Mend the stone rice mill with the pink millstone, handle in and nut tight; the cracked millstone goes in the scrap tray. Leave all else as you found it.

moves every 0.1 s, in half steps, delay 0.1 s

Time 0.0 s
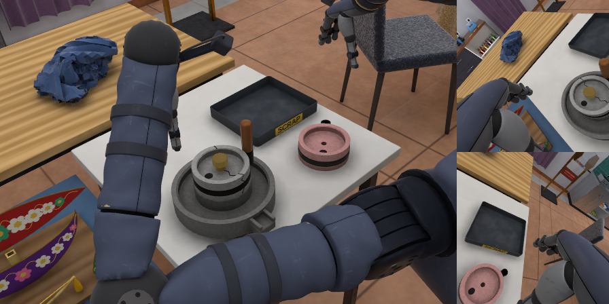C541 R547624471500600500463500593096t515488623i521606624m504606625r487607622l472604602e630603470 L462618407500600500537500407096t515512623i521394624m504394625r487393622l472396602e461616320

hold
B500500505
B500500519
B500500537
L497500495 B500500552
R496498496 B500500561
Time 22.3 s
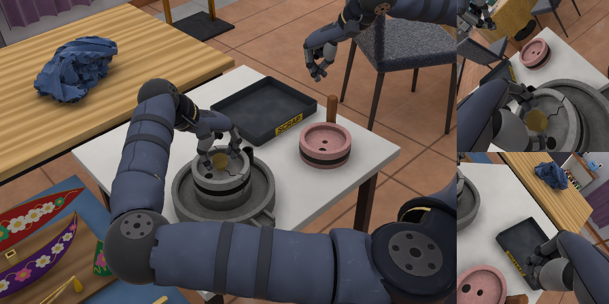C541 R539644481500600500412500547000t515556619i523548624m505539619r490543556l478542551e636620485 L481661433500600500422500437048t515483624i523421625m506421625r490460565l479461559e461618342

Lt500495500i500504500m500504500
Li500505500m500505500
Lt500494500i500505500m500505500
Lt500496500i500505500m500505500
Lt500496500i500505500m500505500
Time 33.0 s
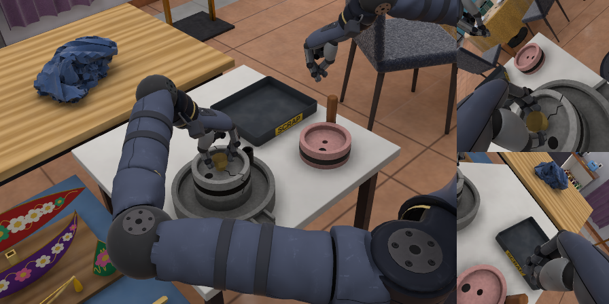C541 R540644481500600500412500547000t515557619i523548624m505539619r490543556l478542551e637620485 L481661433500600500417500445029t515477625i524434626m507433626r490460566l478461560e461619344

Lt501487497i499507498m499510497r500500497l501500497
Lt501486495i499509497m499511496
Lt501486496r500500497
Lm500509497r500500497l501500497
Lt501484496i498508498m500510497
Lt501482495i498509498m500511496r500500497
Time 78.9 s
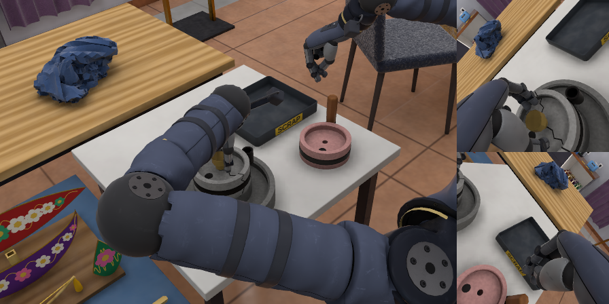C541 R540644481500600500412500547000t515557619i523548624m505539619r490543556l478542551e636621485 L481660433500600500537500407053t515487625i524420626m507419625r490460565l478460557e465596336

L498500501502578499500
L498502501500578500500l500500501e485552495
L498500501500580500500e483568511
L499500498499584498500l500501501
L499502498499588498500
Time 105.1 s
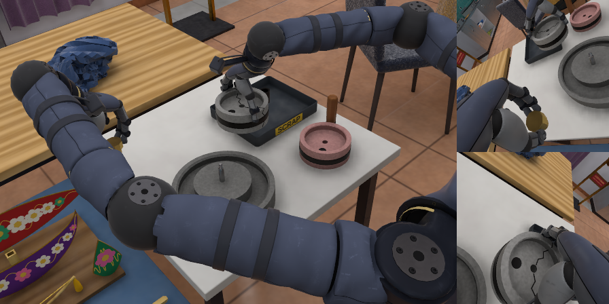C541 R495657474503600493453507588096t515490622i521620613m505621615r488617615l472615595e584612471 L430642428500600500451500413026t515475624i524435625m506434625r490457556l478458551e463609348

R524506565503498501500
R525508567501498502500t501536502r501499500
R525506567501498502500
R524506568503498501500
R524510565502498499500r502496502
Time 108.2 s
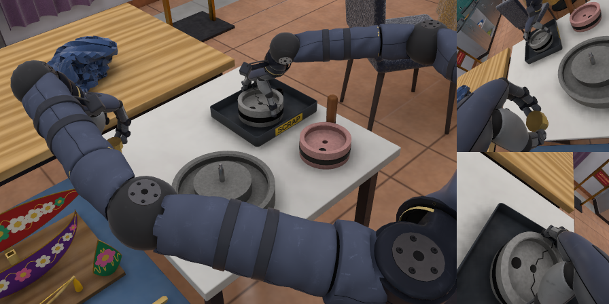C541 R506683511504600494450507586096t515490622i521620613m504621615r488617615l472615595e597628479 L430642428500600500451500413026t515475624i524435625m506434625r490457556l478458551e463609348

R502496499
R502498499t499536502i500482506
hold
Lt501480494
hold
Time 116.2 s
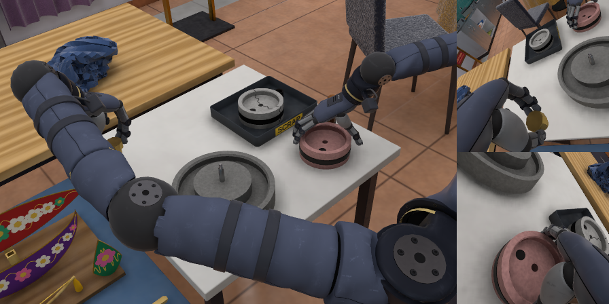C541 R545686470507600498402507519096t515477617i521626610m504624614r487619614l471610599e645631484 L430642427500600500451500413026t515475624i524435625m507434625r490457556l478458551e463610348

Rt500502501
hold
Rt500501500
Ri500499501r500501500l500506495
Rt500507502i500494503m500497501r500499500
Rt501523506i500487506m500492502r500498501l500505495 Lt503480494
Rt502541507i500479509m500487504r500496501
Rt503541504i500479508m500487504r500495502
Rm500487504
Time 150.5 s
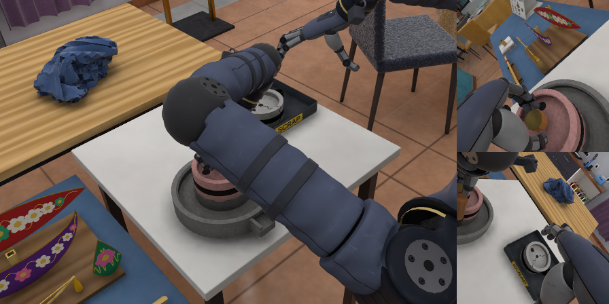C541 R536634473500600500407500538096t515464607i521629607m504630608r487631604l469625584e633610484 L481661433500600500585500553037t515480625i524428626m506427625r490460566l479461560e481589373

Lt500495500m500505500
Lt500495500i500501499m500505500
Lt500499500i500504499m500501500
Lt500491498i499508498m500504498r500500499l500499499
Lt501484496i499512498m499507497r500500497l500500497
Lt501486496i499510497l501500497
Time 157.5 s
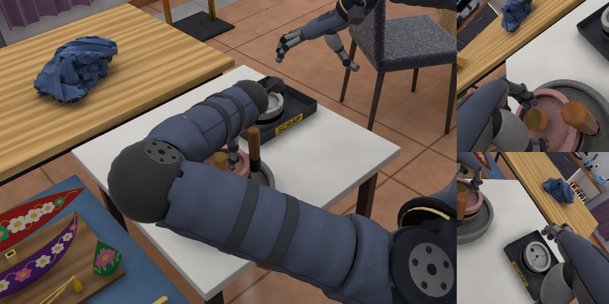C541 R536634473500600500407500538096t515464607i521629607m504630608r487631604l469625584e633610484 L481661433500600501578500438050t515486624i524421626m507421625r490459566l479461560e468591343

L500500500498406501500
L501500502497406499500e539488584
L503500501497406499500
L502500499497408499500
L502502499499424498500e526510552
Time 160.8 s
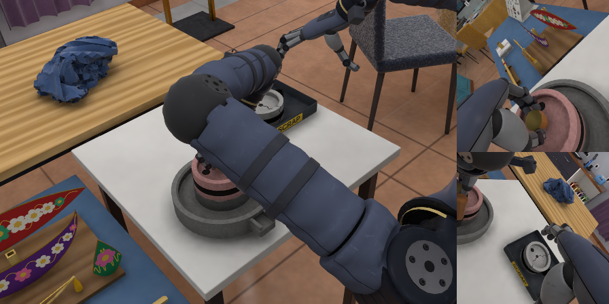C541 R536634473500600500407500538096t515464607i521629607m504630608r487631604l469625584e633610484 L481661433500600500589500546026t515475624i524434626m506433625r490459557l479459552e481587373

L500500500500566500500e481488458
L500500500500574500500
L502500499500576500500
L502500499500576500500e471504435
L500500500500576500500
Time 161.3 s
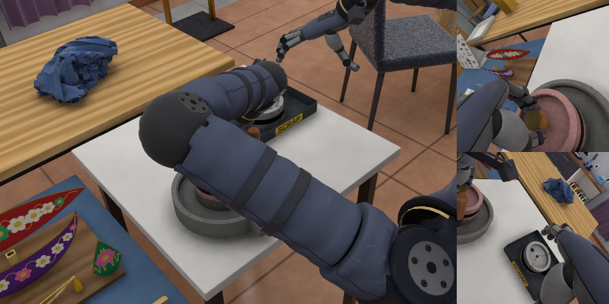C541 R536634473500600500407500538096t515464607i521629607m504630608r487631604l469625584e633610484 L481661433500600500599500484026t515474624i524434626m506433625r490458556l478459551e476586361

L502500499500576500500
L502500499502574499500e471520431
L500500500502574499500
L502500499500576500500
L502500499500576500500
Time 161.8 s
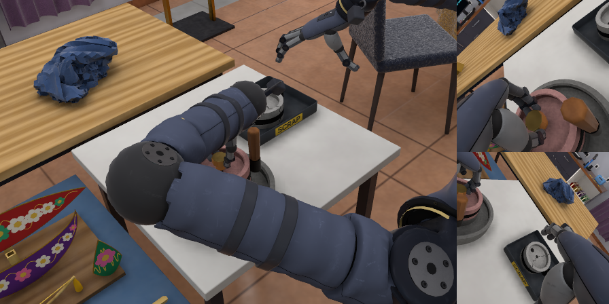C541 R536634473500600500407500538096t515464607i521629607m504630608r487631604l469625584e633610484 L481661433500600500564500423026t515474624i524434626m506433625r490458556l478459551e468591343

L500500500500576500500e486528452
L499500498500574500500
L499500498500572500500
L500500500499572498500
L500500500500572500500
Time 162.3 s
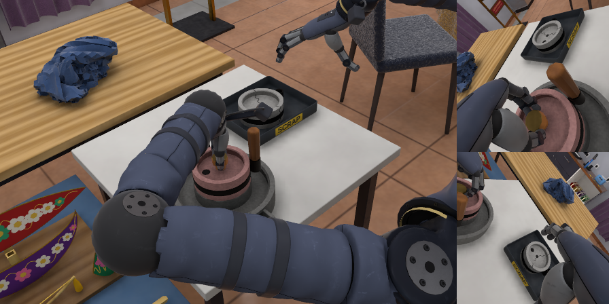C541 R536634473500600500407500538096t515464607i521629607m504630608r487631604l469625584e633611484 L481661433500600500500500400026t515474624i524434626m506433625r490458556l478459551e464599332

L499500498500574500500
L499500498500576500500e492538524
L500502500500578500500
L500500500500578500500
L500500500500566500500e501518547
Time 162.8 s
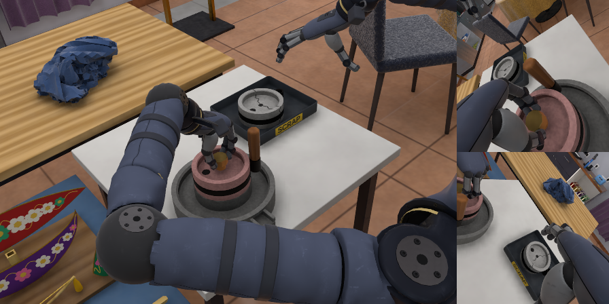C541 R536634473500600500407500538096t515464607i521629607m504630608r487631604l469625584e633611484 L481661433500600500436500424026t515475624i524434626m506434625r490458556l478459551e461610336

L500502500500548500500
L500500500500528500500
L500500500500512500500
hold
hold
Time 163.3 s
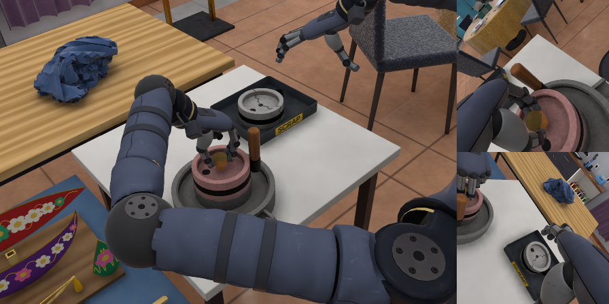C541 R536634473500600500407500538096t515464607i521629607m504630608r487631604l469625584e633611484 L481661433501600501415501447026t516475624i524434626m506434625r490458556l478459551e462613344

Lt500483495m500508497r499499500
Lt500492498i499505499m500504499r500499500
Lt500501500i500499500m500499500r500501500
Lt500501500i500498500m500498500r500501500
Lt500502500i500497500m500497500
Lt500503500i500496500m500496500
Lt500509500i500490500m500491500r500500502l500501501
Lt500509500i500490499m500491500r500501504l501503503
Lt499506500m500493500r500501503l501502505
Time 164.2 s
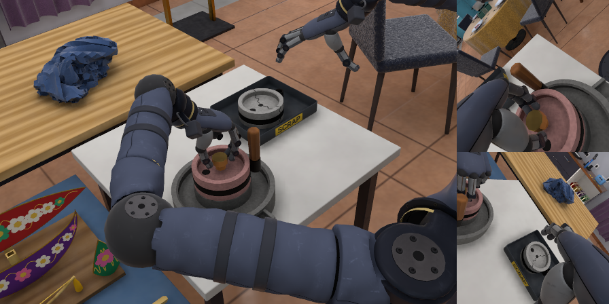C541 R536634473500600500407500538096t515464607i521629607m504630608r487631604l469625584e633611484 L481661433500600500415501447038t516480624i524427626m506428625r490458557l478459552e462613345

Lr500501506
Ll500500503
L500498500500486500500r500500504
L500498500500466500500r500500502l500500502
L499500498500442500500r500500502e498478456
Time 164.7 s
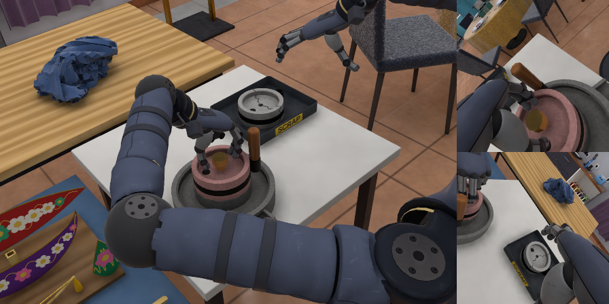C541 R536634473500600500407500538096t515464607i521629607m504630608r487631604l469625584e633611484 L481661433500600500417500444051t515486624i524420625m506421625r490460564l479461557e461613344

L499500498500422500500l500500502
L502498499500416500500e507456451
L503498501500420500500
L503498501500424500500e516444480
L502498499500426500500
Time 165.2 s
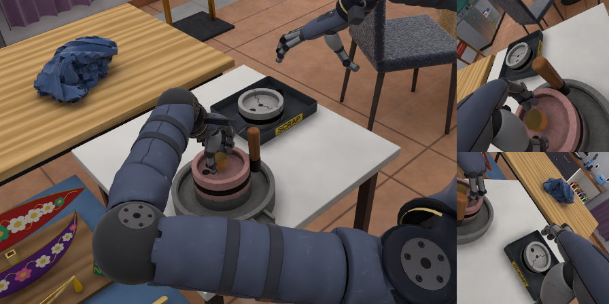C541 R536634472500600500407500538096t515464607i521629607m504630608r487631604l469625584e633611484 L481661433500600500470500405051t515486624i524420625m506421625r490460566l479461560e463604332

L502498499500428500500e515458505
L500500500500426500500e504490514
L498500501500420500500e496508528
L498500501500414500500
L499500503501410502500
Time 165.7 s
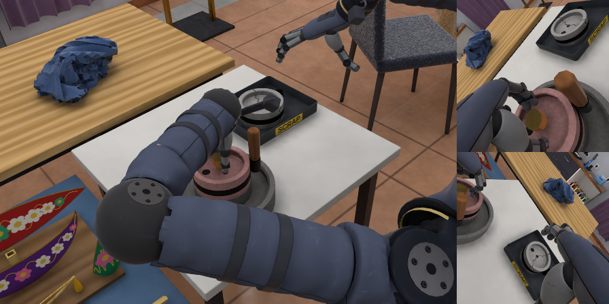C541 R536634473500600500407500538096t515464607i521629607m504630608r487631604l469625584e633610484 L481661433500600500539500408051t515486624i524420625m506421625r490460566l479461560e465597335

L501500502499408503500
L501498502498406501500e532468584
L501500502499406498500
L500500500500406500500e539482584
L502500499498406501500
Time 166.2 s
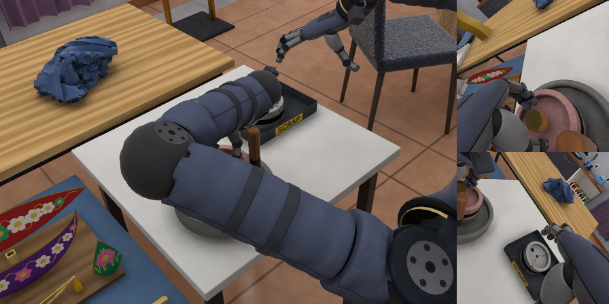C541 R536634473500600500407500538096t515464607i521629607m504630608r487631604l469625584e633610484 L481661433500600501595500469051t515486624i524420625m506421625r490460566l479461560e471590354

L502500499497406499500e543490577
L502502499497414499500
L500500500497434499500
L502500499499458498500
hold
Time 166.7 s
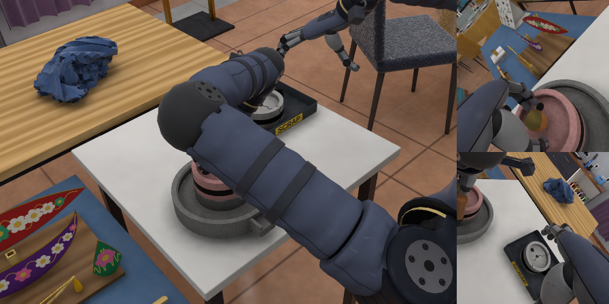C541 R536634473500600500407500538096t515464607i521629607m504630608r487631604l469625584e633611484 L481661433499600500589501545051t515486624i524420625m506421625r490460566l479461560e480589372

L500500500500496500500
hold
hold
Lt500495500i500504500m500505500
hold
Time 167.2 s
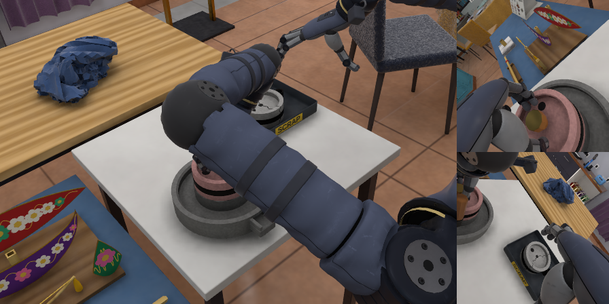C541 R536634473500600500407500538096t515464607i521629607m504630608r487631604l469625584e633611484 L481661433500600500585500553051t515486624i524420625m506421625r490460566l479461560e480590373

Lt500495500i500504500m500505500
Lt500496500i500504500m500505500
Lt500496500i500504500m500505500
Li500504500m500505500
Lt500496500i500504500m500505500
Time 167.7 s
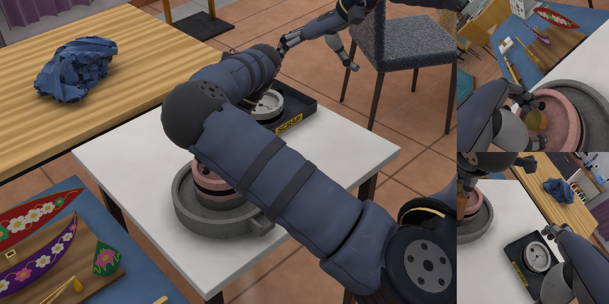C541 R536634473500600500407500538096t515464607i521629607m504630608r487631604l469625584e633611484 L481661433500600500585500552037t515480624i524427625m506429625r490460566l479461560e480590373

Li500503500m500505500
Lt500496500i500504500m501500500
Lt500501500
Li500504500m500499499
Lt500497499i500499500m499503499
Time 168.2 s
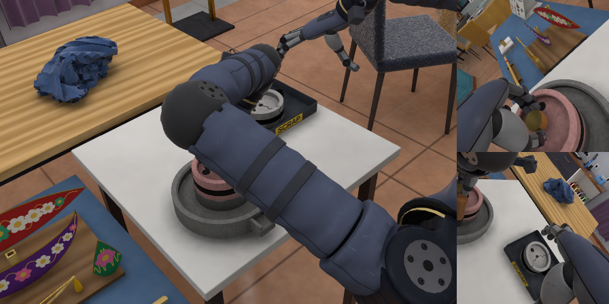C541 R536634473500600500407500538096t515464607i521629607m504630608r487631604l469625584e633611484 L481661433500600500585500553031t515477624i524432625m507431626r490460566l479461560e480590373

Lt501489498i499503499m499506498r500500498l500499498
Lt501485497i499505499m500508498r500500497l501500497
Li499506499r500500497l501499497
Lt501487497i499506499m500508498r500500497l501499497
Lt501486497r500500497
L500502500500506500500i499507498r500500497l500500498
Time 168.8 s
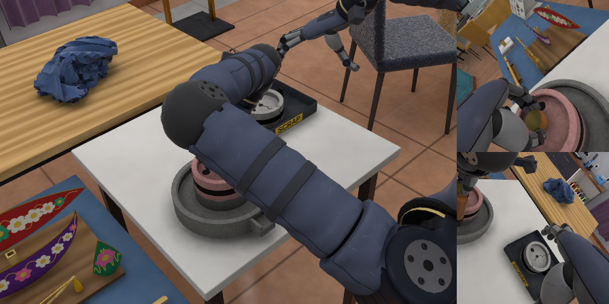C541 R536634473500600500407500538096t515464607i521629607m504630608r487631604l469625584e633611484 L481661433500600500585500552027t515474624i524433625m506433625r490460563l479460556e480590373

L502502499500522500500m500508497r500500497l500500498
L502502499500540500500t501484496m500509497l500500498e490488476
L500502500500560500500t500483495i499508498m500510496r500499497l500499498
L500502500500572500500t500482495i499509498l500499498
L500502500500576500500e473496442
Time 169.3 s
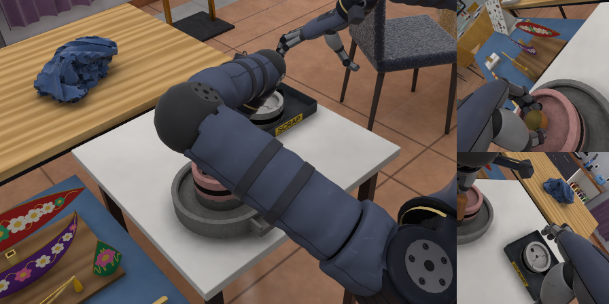C541 R536634473500600500407500538096t515464607i521629607m504630608r487631604l469625584e633610484 L481661433500600500596501526026t516474624i523433625m506433625r490460558l479460553e478588368

L500502500500576500500r499499499l500499499
L500502500500574500500
L500502500500576500500e471512431
L500502500502576499500t500482495r500498499
L499502498501576497500
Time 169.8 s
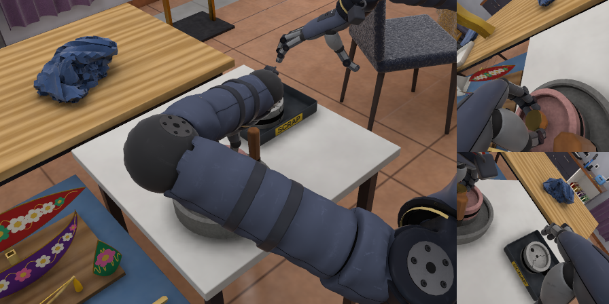C541 R536634473500600500407500538096t515464607i521629607m504630608r487631604l469625584e633610484 L481661433499600500590501457026t515474624i524433625m506433625r490458557l478458551e471589352

L500502500499576498500e477526434
L500502500500576500500
L500502500500574500500
L500502500502574499500
L500500500502576499500e488528470
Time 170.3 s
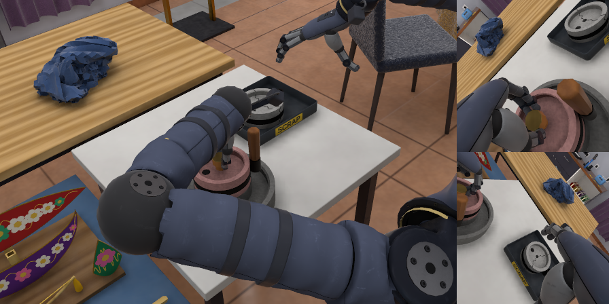C541 R536634473500600500407500538096t515464607i521629607m504630608r487631604l469625584e633611484 L481661433500600500540500408026t515474624i524433625m506433625r490457556l478458551e465597335

L500500500500576500500
L500502500500576500500
L500502500500576500500
L498500501500576500500
L498502501500578500500
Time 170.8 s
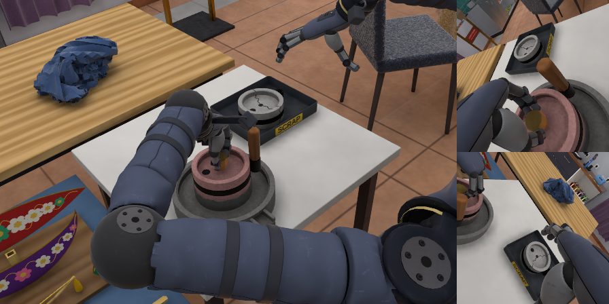C541 R536634473500600500407500538096t515464607i521629607m504630608r487631604l469625584e633610484 L481661433500600500471500404026t515474624i524433625m506433625r490457556l478458551e462606332

L500502500500578500500e498528546
L500500500500570500500
L500500500500554500500
L500500500500536500500
hold
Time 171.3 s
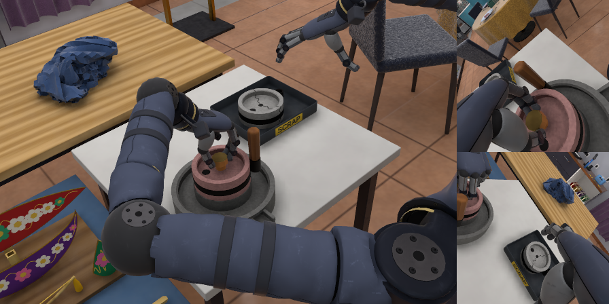C541 R536634473500600500407500538096t515464607i521629607m504630608r487631604l469625584e633611484 L481661433501600500419501441026t515474624i524433625m506433625r490457556l478458551e461613342

L500500500498504501500
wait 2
Lt500489497i499505499m500506498
Lt500498500i500501500m500501500
Lt500501500i500499500m500499500
Lt500502500i500497500m500497500
Lt500503500i500496500m500496500
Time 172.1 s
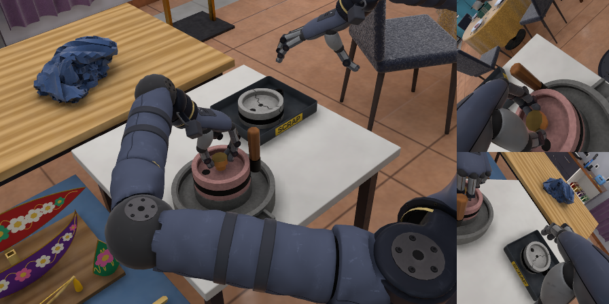C541 R536634473500600500407500538096t515464607i521629607m504630608r487631604l469625584e633611484 L481661433500600500415500447029t515476624i524432625m506432625r490457556l478458551e461614345

Lt500506500i500494500m500494500r500501501l500501501
Lt500509500i500491500m500491500r500500503l500500503
Lr500502506l500501504
Lr500501503l501503504
Lt500501500r500503504l501502505
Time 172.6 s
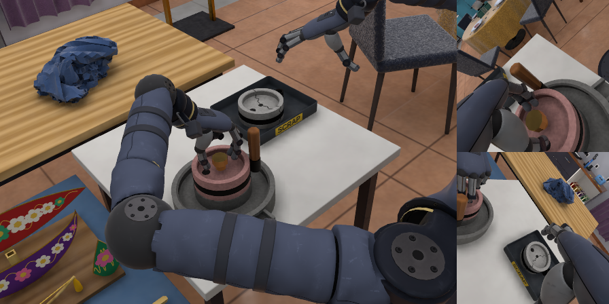C541 R536634473500600500407500538096t515464607i521629607m504630608r487631604l469625584e633611484 L481661433500600500415500447049t515485624i524422625m507422625r490458560l478459554e461614345

Li500499500r500502504
hold
L500500500500492500500l500500502
L500500500500472500500r500499501e498488478
L500500500500450500500r500499501
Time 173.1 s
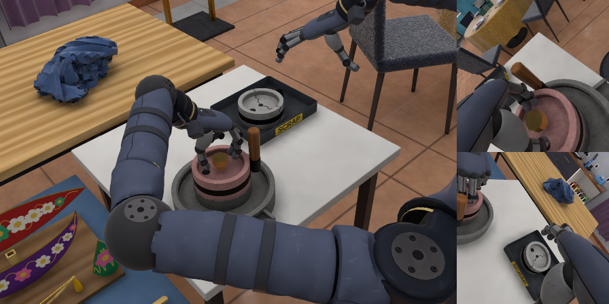C541 R536634473500600500407500538096t515464607i521629607m504630608r487631604l469625584e633611484 L481661433500600500418500443050t515486624i524421625m507421625r490461565l479461559e461614344

L502498499500428500500
L502498499500416500500r500500501e505464447
L502498499503418501500e510448460
L502498499502424499500
L500498500500426500500
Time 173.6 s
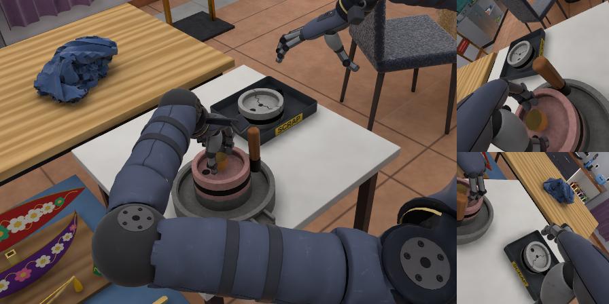C541 R536634473500600500407500538096t515464607i521629607m504630608r487631604l469625584e633610484 L481661433500600500473500404050t515486624i524421625m507421625r490460566l479461560e462605333

L500500500500428500500
L501500502500426500500e511470514
L501500502500422500500
L501500502500416500500
L500498500500412500500
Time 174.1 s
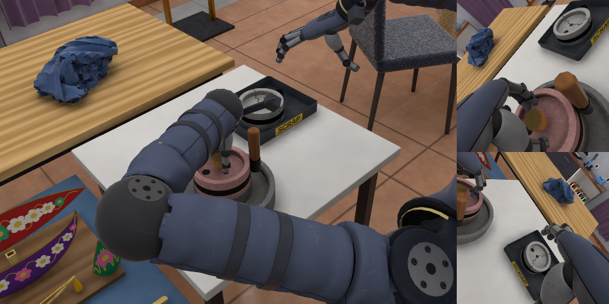C541 R536634473500600500407500538096t515464607i521629607m504630608r487631604l469625584e633611484 L481661433500600500541500409050t515486624i524421625m507421625r490460566l479461560e465596334

L500498500500408500500e525464574
L501500502498406501500
L501500502498406501500e538472590
L501502502497406499500
L500500500497406499500
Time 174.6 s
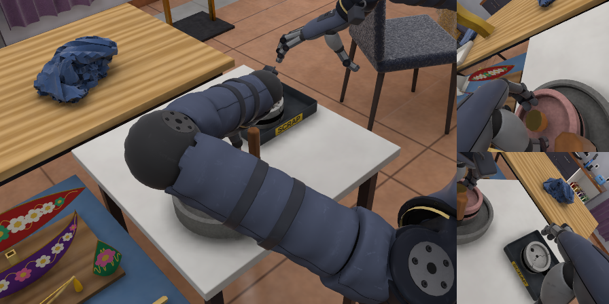C541 R536634473500600500407500538096t515464607i521629607m504630608r487631604l469625584e633610484 L481661433500600501596500472050t515486624i524421625m506421625r490460566l479461560e472587353

L502500499497406499500e539498577
L502500499498410501500
L502500499500428500500
L502500499499450498500
L500502500499474498500
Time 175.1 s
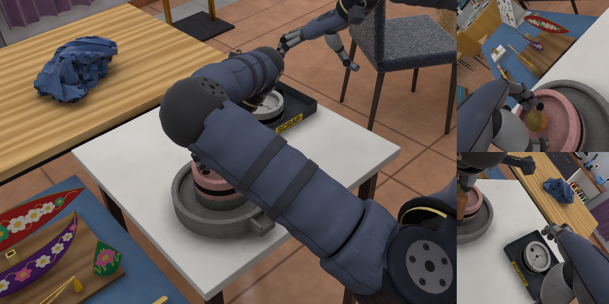C541 R536634473500600500407500538096t515464607i521629607m504630608r487631604l469625584e633611484 L481661433499600501589500547050t515486624i524421625m507421625r490460566l479461560e480588371

hold
L502500499
hold
Lt500496500i500504500m500504500
Lt500495500i500505500m500505500
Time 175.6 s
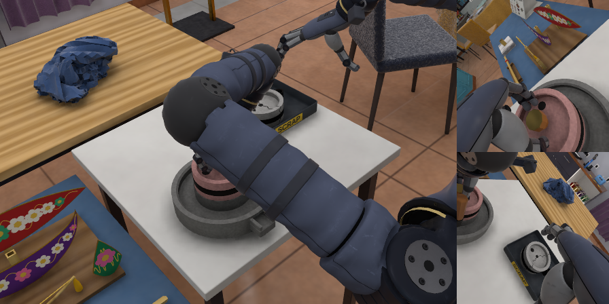C541 R536634473500600500407500538096t515464607i521629607m504630608r487631604l469625584e633610484 L481661433500600500585500553050t515485624i524421625m507421625r490460566l479461560e481589373

Lt500495500i500505500m500505500
Lt500496500i500505500m500505500
Lt500496500i500505500m500505500
Lt500496500i500505500m500505500
Lt500496500i500505500m500505500
